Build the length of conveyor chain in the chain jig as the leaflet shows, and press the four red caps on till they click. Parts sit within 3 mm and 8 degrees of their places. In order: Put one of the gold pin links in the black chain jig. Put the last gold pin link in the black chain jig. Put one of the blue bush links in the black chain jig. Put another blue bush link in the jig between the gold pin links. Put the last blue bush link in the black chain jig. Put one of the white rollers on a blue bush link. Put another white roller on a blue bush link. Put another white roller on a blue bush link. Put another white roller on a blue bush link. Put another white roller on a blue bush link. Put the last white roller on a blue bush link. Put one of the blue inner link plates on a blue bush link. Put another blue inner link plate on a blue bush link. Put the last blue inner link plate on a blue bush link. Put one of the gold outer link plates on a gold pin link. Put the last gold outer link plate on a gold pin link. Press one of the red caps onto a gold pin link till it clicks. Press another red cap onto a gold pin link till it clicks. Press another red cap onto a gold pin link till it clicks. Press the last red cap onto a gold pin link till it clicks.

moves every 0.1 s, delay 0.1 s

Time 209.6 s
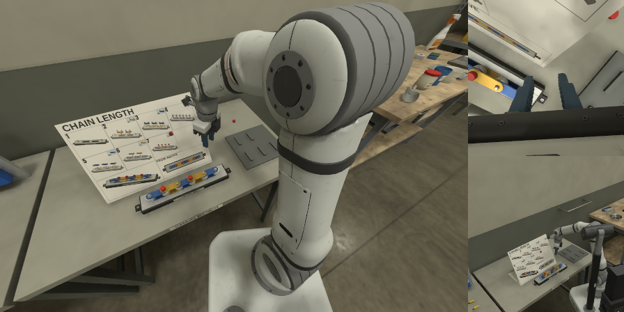C550 R478616371488599502528501596034e523520294

R506502546501480503500
R500504543501485502500
R493509543501491501500
R487514544
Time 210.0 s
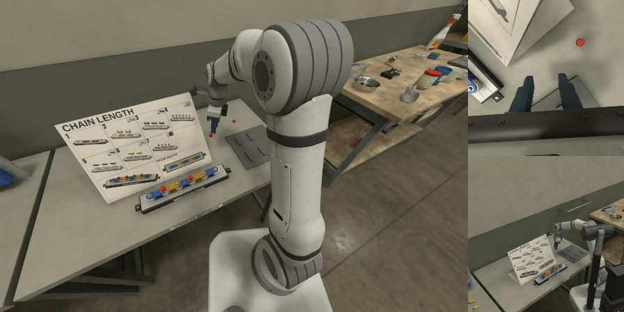C550 R479617388485599500506501600034e519526310

R483521538
R482525529
R485529517
R490530510
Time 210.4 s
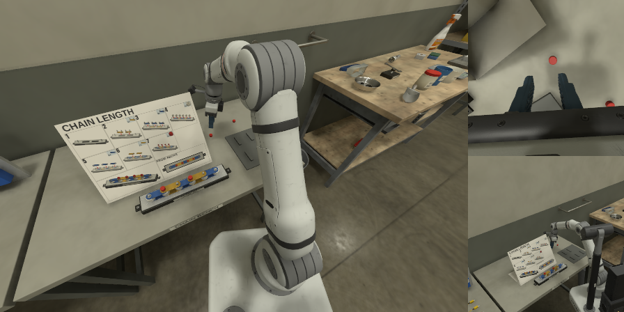C550 R472627402485599500505501600034e513535323

R495524504
R498515501
hold
hold
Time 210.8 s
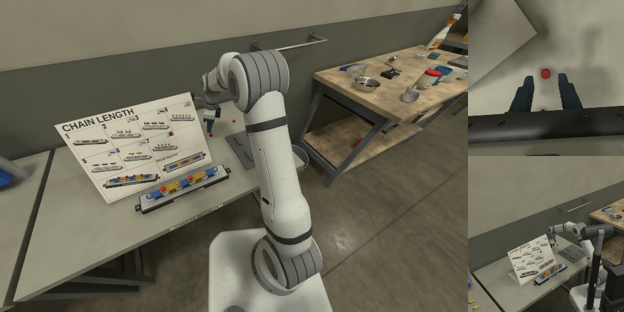C550 R471635403485599500505501600034e512538326

R500500500
hold
hold
R500505500
R500510499500500500491
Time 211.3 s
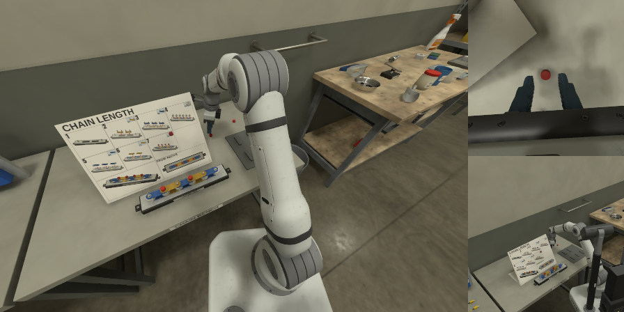C550 R470636404485599500505500600034e512538326

R500518500
R500520500
R501518500
R501512500
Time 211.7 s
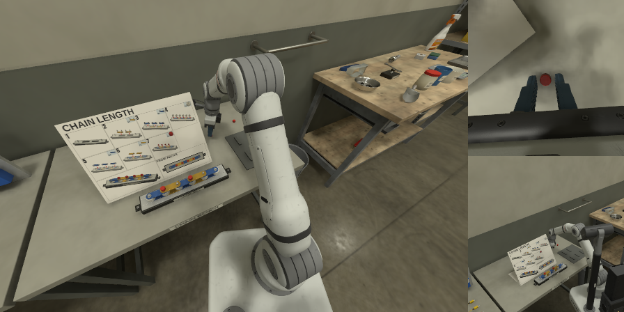C550 R471643403485599500505501600025e511540328

hold
R500501500
hold
R500499500500500500484
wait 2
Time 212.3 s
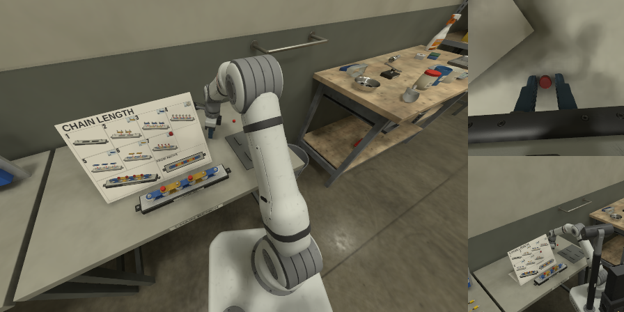C550 R471644404485599500505501600024e511540329

R500500499
hold
hold
hold
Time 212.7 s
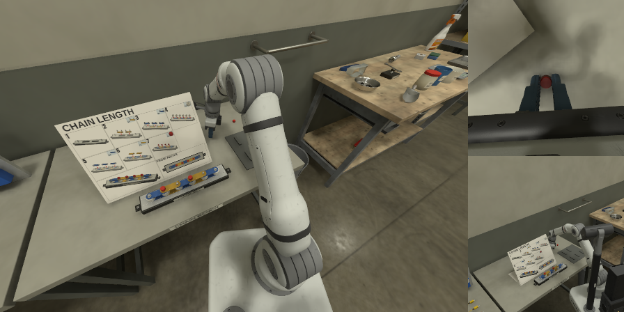C550 R471644403485599500505500600016e511540329

hold
R500493500
R500485500
R501476498500501501500
R504472494500502501500
R513473482500504500500
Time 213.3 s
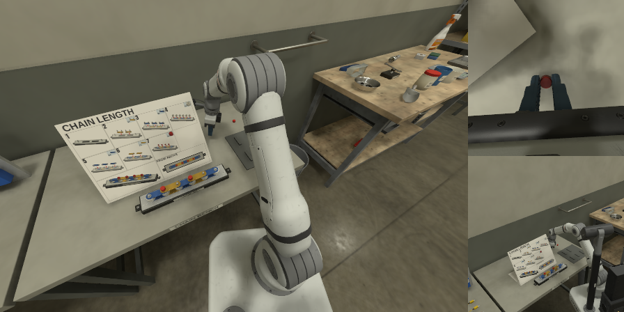C550 R471637403484599501506500600016e512537325

R521477470500505500500
R528483460500506500500
R530487456499505500500
R526491457499505499500
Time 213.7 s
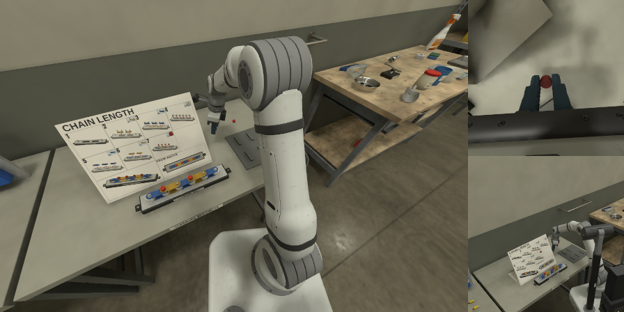C550 R480629390484599502513500599016e520526310

R518492460499505499500
R508493463500506499500
R500492465500507500500
R490492466500509500500
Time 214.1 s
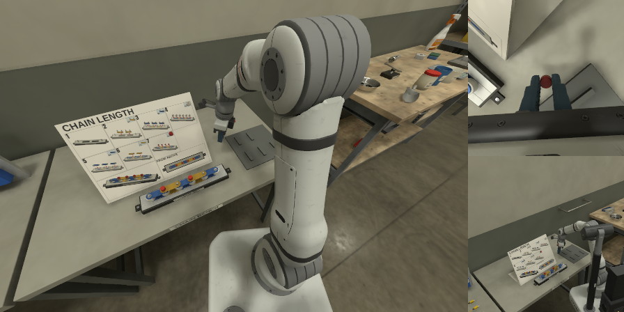C550 R486625372485599504522500597016e524520296

R481492467499511500500
R470491468499514500500
R461491468499519500500
R455491465500524501500
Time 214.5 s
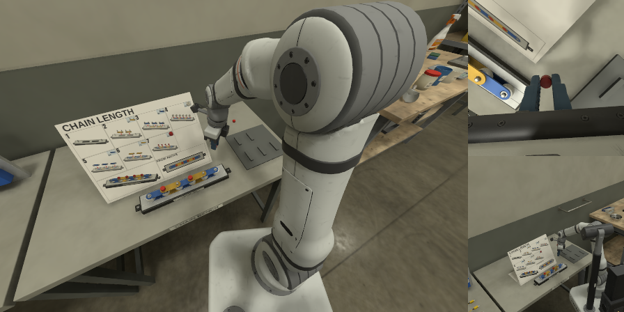C550 R475622359486599506542500591016e524518287

R452492463500528501500
R454493460500529501500
R458497458499529501500
R467502456499525501500
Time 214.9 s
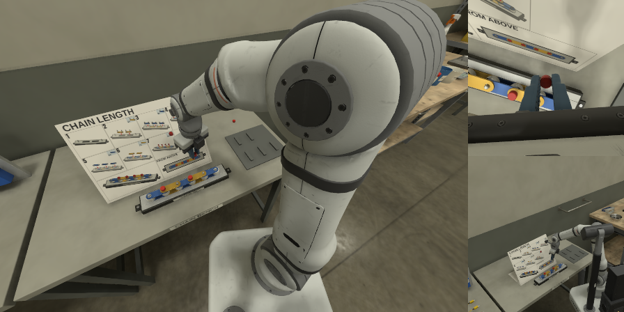C550 R457619343490599512574500567016e522517280

R474506457499521501500
R482513465499516500500
R487518475499511500500
R493519486500506500500
